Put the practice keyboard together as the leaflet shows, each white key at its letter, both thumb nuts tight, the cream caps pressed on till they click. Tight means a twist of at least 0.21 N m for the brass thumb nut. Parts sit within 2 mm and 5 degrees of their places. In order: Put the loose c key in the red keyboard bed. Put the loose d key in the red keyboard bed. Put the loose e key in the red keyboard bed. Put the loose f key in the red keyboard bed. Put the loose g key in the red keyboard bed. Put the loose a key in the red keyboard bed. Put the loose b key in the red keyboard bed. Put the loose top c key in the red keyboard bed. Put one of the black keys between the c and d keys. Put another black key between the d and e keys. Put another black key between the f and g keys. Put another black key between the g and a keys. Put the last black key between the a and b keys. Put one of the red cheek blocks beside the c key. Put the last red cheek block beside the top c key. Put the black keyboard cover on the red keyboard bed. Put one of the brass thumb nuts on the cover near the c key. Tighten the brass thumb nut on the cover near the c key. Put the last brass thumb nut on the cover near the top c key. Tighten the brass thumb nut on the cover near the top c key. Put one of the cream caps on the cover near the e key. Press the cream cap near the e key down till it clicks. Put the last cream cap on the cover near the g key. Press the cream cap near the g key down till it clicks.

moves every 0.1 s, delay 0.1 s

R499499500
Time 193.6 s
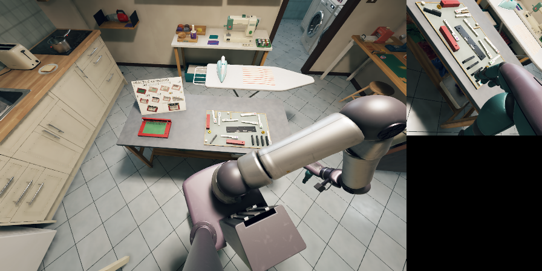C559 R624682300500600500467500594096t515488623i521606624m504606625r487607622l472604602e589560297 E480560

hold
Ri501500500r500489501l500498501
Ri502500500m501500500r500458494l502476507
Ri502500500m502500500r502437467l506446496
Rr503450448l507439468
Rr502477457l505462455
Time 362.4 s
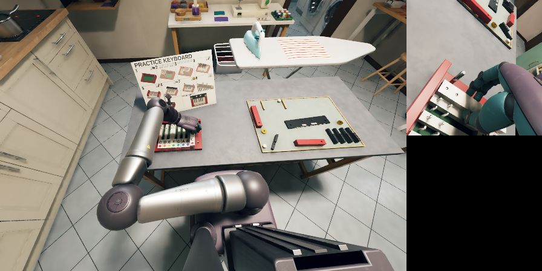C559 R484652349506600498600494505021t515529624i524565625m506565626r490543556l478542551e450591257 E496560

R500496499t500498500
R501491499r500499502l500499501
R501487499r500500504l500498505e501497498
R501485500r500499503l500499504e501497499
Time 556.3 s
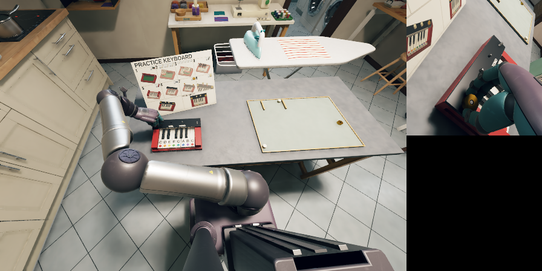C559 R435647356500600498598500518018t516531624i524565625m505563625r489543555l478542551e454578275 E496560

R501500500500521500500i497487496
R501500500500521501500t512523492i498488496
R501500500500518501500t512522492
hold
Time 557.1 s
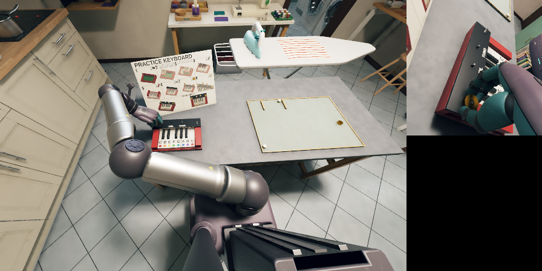C559 R435648357500600499600500491017t521531624i524564625m505563625r489543555l478542551e454581283 E496560

Rt501522492i497487496
Rt501511497i498494498m500494498
Rt500499500i500501500m499500500
Rt500498500i500503500m499502500
R501499499t501496500i500504500m500504500
Rt499490500i500510500m501510500r500498502l500499502
Rt496490500m501511500r500499503l500499503
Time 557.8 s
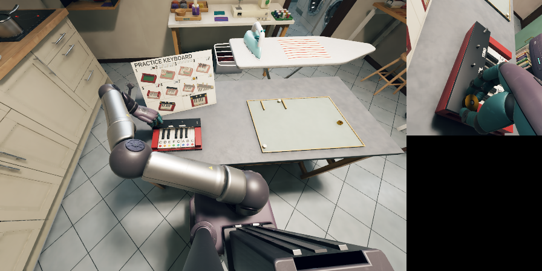C560 R435648357499600499600500491024t521528624i524568625m504567625r489543556l478542551e454581283 E496560

Rt495493500i499505500m501507500r501498507l501498506
Rm501502500l500500504
Rt498499500m501499500r500499503l500500502
Rr500500502l500500502
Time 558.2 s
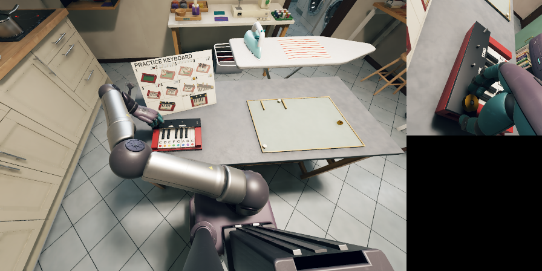C560 R435647356499600499600500491041t516519624i524575625m506575625r490540562l478540556e454581283 E496560

Rt499500500r500500502
hold
R502491500r500500502l501500501
R505478500r500500502
R521471501500499500500l500500501
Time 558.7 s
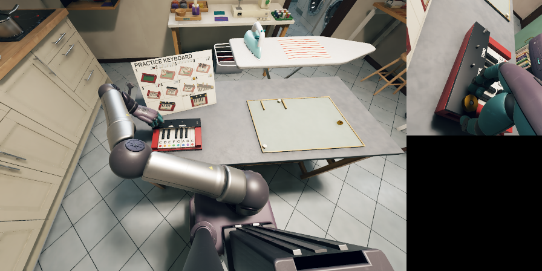C560 R435645357500600499600500491041t515519624i523575625m506574625r490540565l479540558e454580283 E496560

R544474501500497500500e509474481
R566483502500495500500l500499501
R579491502500494500500
R585497502500494500500
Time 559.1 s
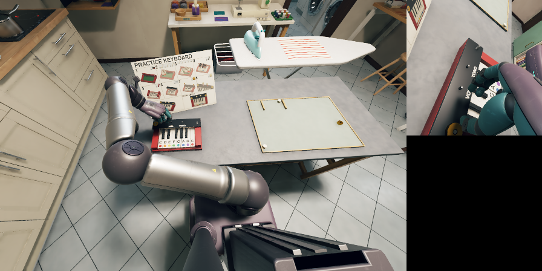C559 R452639357499600499600501495041t515519624i523575625m506574625r490540566l479539560e458570276 E496560

R588499502500494500500
R588500502501493499500e517474487
R589500503501493499500e517476492
R588500503501493499500e517478497
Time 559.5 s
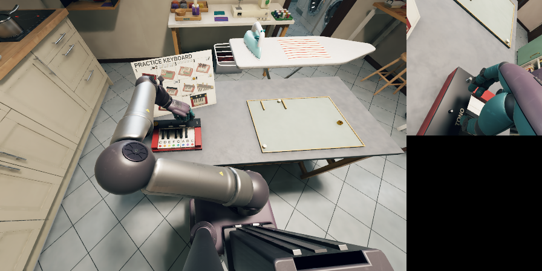C559 R481639358499600499600501503041t515519624i523575625m506574625r490540566l479539560e464560271 E496560

R589500503500493500500e518478503
R588501503500493500500e519479508
R589501503500494499500e520480513
R588500503501494499500e522480517
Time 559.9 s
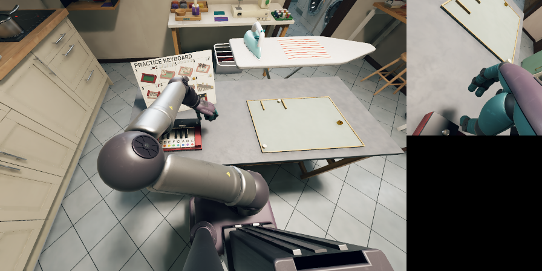C559 R509639359498600498599502510041t515519624i523575625m506574625r490540566l479539560e470553273 E496560

R588500503501494499500e523480522
R588500503501493500500e526480526
R589500503501493500500e529481531
R589500503501493499500e533482535
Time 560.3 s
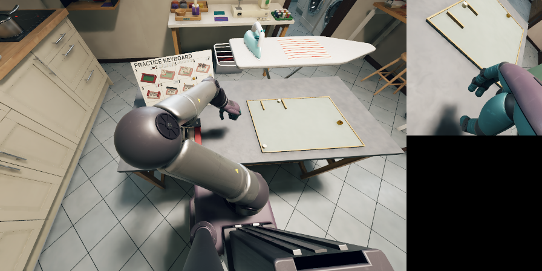C560 R534639360499600498599502517041t515519624i523575625m506574625r490540566l479539560e477548279 E496560

R589500503501493499500
R588500503501494499500
R588500503501494499500
R589500503501494499500
